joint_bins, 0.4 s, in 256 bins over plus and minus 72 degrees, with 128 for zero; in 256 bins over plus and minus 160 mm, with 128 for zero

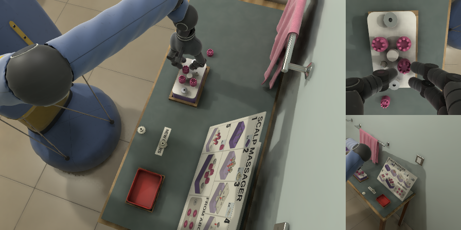R joints 123 -8 -110 92 -63 31 7, 644 294 104, 0 1 -100, -100 -9 0, 20, tips 0 -22 175, 15 21 177, -15 20 177. Torso joints 483. Camera 942 -239 1114, -23 30 -93, 87 48 -5

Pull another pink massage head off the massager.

127 128 127 128 128 127 128 42 128 124 130 128 132 129 128 132 129 128
